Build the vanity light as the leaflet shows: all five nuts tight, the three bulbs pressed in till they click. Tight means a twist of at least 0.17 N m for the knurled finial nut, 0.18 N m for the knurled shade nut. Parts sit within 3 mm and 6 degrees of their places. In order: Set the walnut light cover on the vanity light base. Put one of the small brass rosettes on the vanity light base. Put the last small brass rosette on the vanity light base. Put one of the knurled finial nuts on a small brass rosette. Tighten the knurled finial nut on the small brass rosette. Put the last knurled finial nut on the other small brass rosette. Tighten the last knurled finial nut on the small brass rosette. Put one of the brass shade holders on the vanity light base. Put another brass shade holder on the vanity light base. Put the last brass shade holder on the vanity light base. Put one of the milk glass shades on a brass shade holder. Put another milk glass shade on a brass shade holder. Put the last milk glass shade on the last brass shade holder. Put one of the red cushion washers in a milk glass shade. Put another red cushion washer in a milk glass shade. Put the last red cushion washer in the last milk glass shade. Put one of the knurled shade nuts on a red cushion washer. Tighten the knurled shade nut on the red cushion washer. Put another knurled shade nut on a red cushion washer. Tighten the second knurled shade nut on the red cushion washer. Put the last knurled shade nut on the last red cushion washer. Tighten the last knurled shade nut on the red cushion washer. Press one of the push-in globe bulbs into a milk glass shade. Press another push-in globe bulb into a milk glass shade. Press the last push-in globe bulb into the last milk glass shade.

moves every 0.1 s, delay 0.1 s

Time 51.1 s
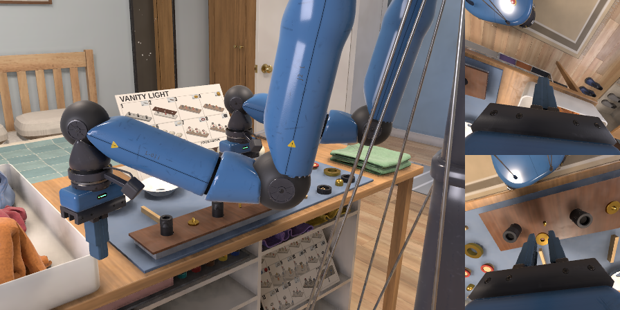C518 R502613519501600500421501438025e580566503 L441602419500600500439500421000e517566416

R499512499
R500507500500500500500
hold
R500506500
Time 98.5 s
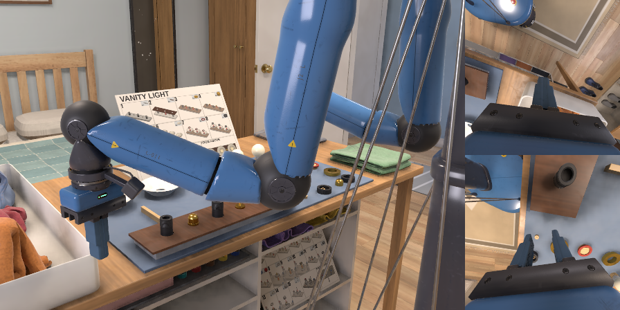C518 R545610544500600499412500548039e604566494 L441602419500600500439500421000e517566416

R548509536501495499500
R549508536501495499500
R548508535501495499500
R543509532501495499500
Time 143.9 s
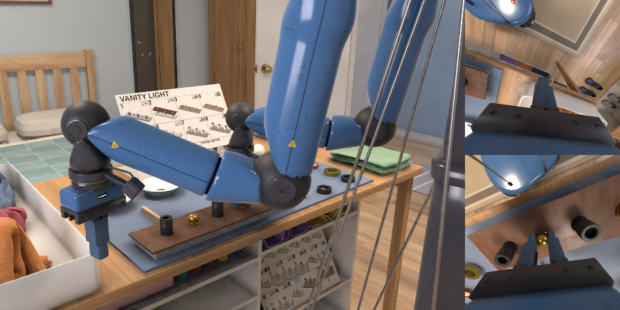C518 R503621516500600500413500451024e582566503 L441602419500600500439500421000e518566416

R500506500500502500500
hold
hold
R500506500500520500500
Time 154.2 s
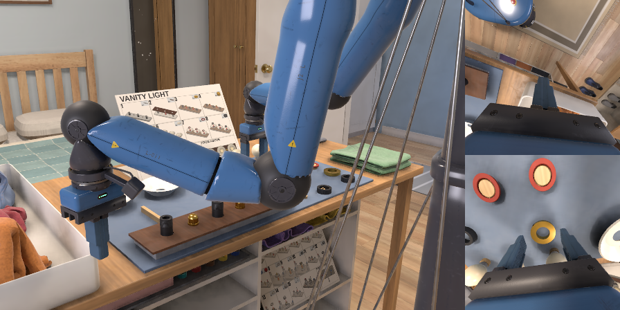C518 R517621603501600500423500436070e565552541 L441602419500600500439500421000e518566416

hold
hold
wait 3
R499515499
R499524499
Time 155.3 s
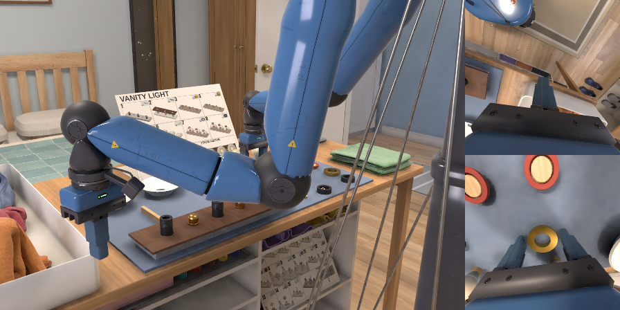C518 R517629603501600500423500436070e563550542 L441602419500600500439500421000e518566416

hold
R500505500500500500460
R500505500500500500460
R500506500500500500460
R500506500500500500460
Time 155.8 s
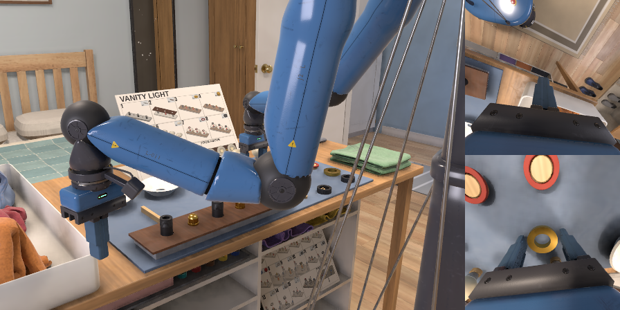C518 R516629603501600500423500436060e563550542 L441602419500600500439500421000e518566416

R500506500500500500490
R500506500500500500490
R500506500500500500490
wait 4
R499501498
R497495494
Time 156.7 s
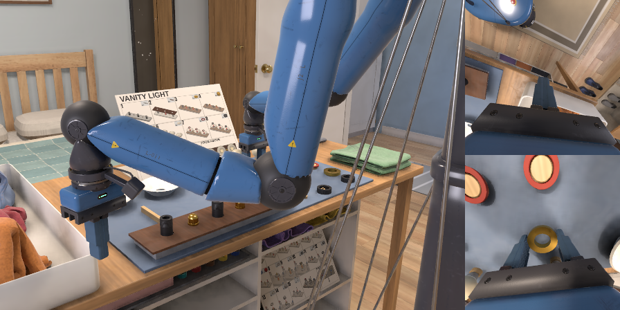C518 R516629603501600500423500436055e563550542 L441602419500600500439500421000e518566416

R492495484
R487499474
R480499463
R475498453
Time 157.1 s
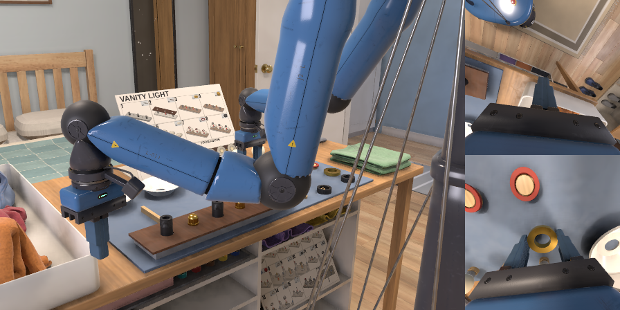C518 R512625594501600500423501436055e564553537 L441602419500600500439500421000e518566416

R473497448
R472497447
R472497447
R472498447
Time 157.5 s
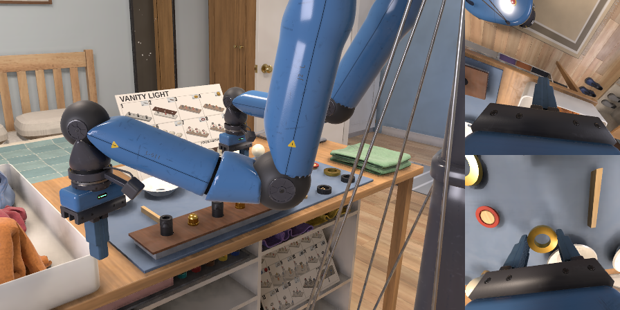C518 R499621571501600501423501436055e564558525 L441602419500600500439500421000e518566416

R472498447
R471497447
R471497447
R471497447
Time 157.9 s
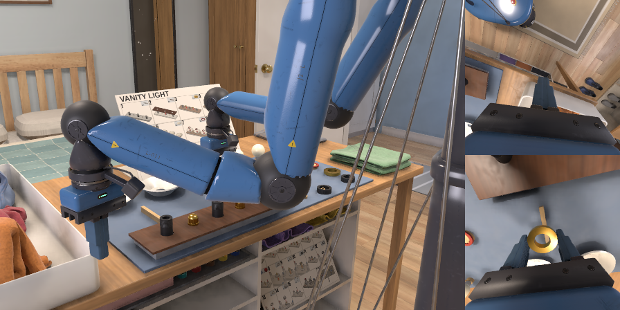C518 R487617548501600501423501436055e560559517 L441602419500600500439500421000e518566416

R472497447
R472496447
R471496447
R472497447
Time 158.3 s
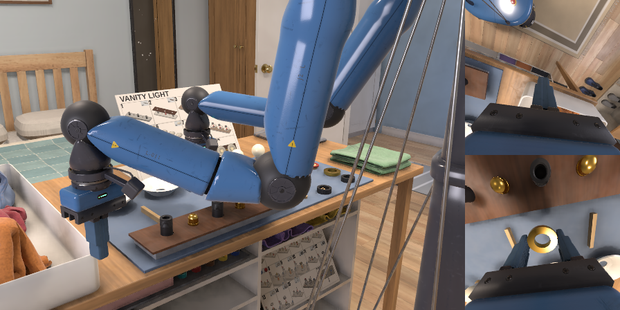C518 R474613524501600500423501436055e553556509 L441602419500600500439500421000e518566416

R472497448
R473497449
R475498453
R478499460
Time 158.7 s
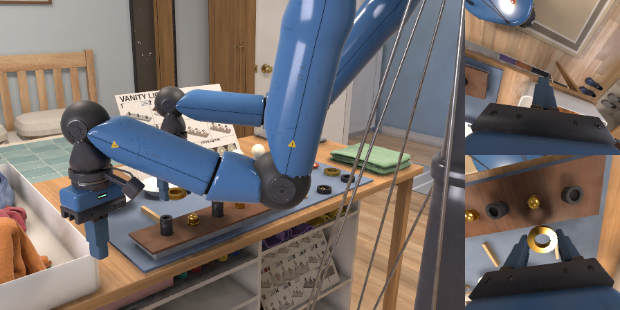C518 R462609501501600500423501436055e543550501 L441602419500600500439500421000e518566416

R483500469
R488503477
R493508486
R497512494
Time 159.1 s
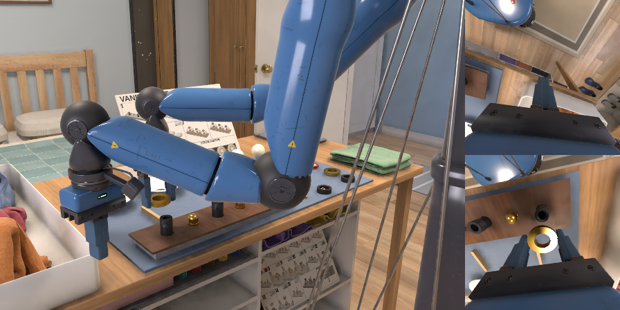C518 R455608488501600500423501436055e534543495 L441602419500600500439500421000e518566416

hold
R500507500
hold
hold
hold
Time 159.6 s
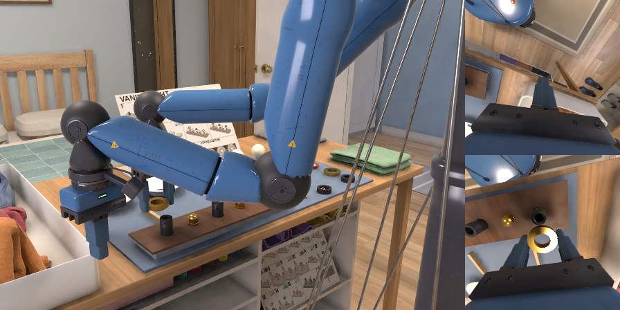C518 R454609487501600500423500436055e533542494 L441602419500600500439500421000e518566416

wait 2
R504507496
R508508492
R511508487
R512509485
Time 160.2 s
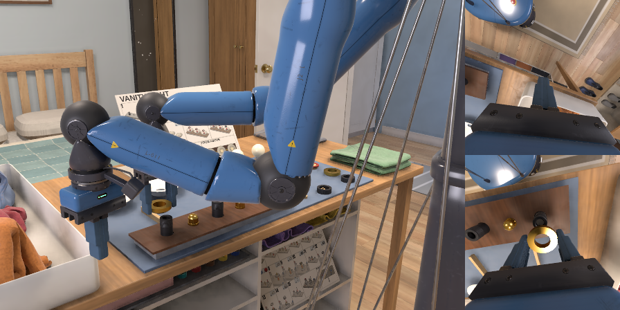C518 R456610485501600500423500436055e535544494 L441602419500600500439500421000e518566416

R510511488
R506513494
R503513498
R501512499
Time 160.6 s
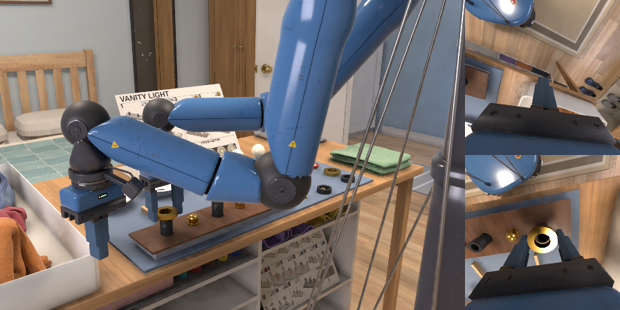C518 R460613480501600500423501436055e538547492 L441602419500600500439500421000e518566416

hold
hold
R500505500
hold
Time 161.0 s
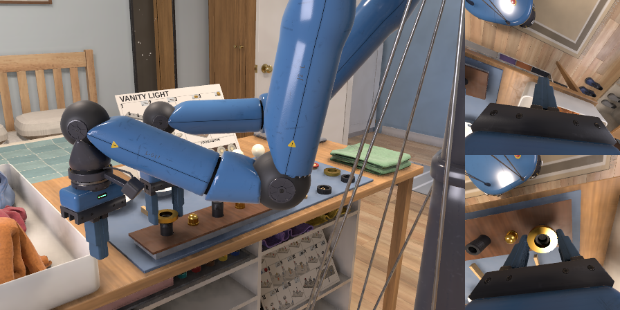C518 R460614480501600500423500436055e539547492 L441602419500600500439500421000e518566416

R500507500
R500510500
R500515500
R500520500
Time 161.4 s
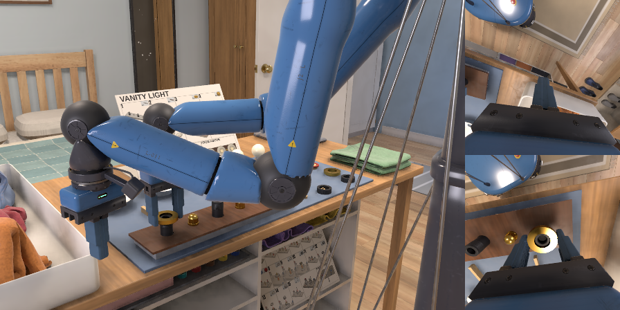C518 R460615480501600500423500436055e538546492 L441602419500600500439500421000e518566416

R500522500
R501520500
R500515500
R500510500
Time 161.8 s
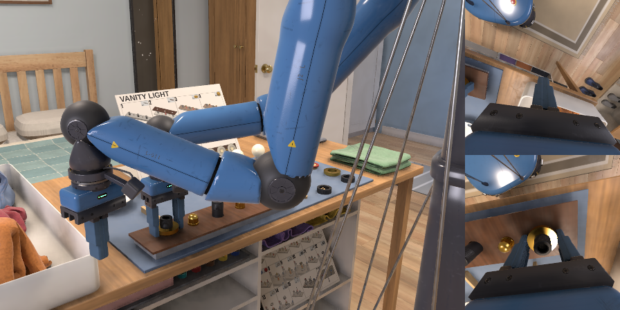C518 R460622480501600500423501436055e537545492 L441602419500600500439500421000e518566416

hold
hold
R500506500500500500514
R500506500500500500511
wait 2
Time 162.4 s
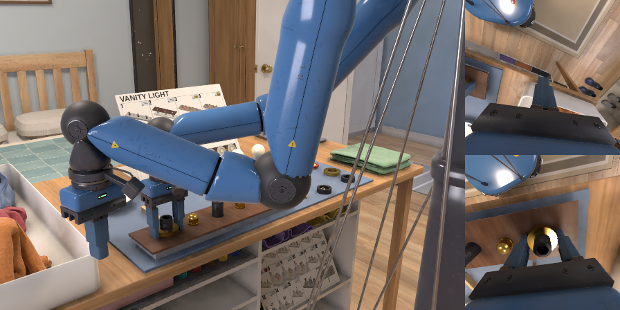C518 R460623480501600500423500436060e536545491 L441602419500600500439500421000e518566416

hold
hold
hold
hold
R500498500
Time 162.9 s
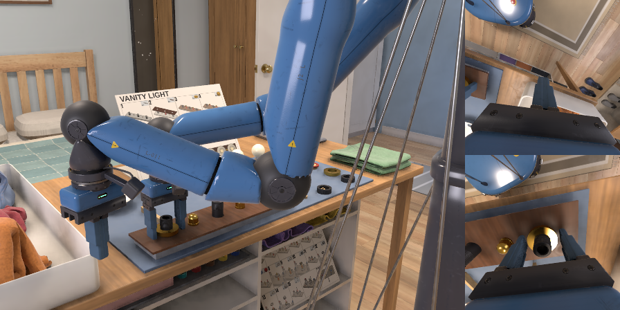C518 R460623480501600500423500436066e536545491 L441602419500600500439500421000e518566416

R501489500500500500504
R502477501
R504469504
R512472513
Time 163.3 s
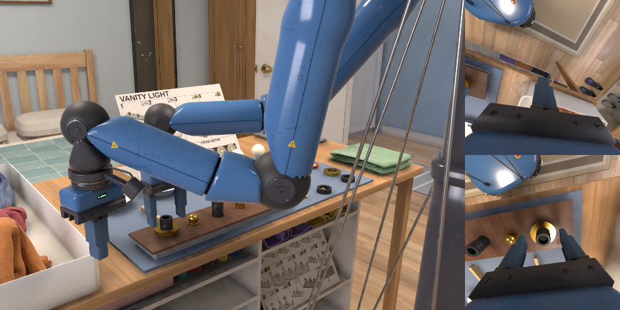C518 R461613480500600500423500436066e539547492 L441602419500600500439500421000e518566416

R523482523
R531495532
R536505537
R541510541
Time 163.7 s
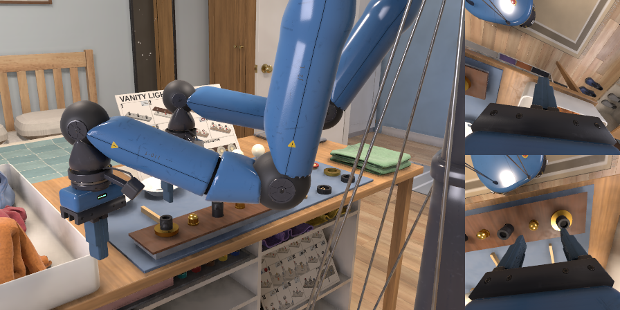C518 R471604491500600500423500436070e549554496 L441602419500600500439500421000e518566416

R543511544
R544510545
R544510544
R544511544
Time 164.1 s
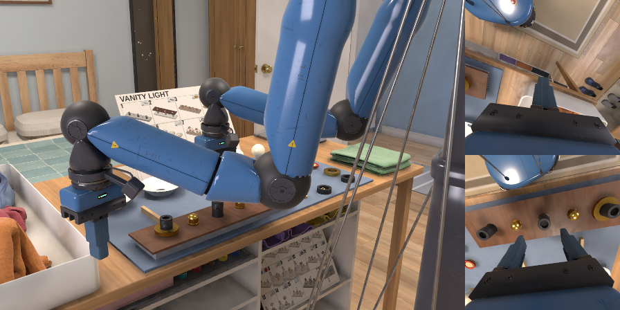C518 R490606511500600500423500436070e566562503 L441602419500600500439500421000e518566416

R544511545
R544511545
R544511545
R544510545
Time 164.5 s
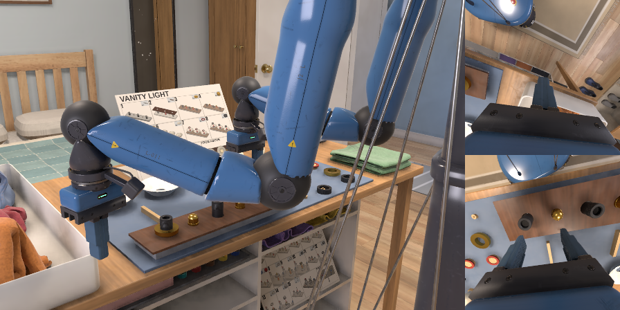C518 R510607530500600499423500436070e582566505 L441602419500600500439500421000e518566416

R544510545
R544510545
R543511544
R539512540
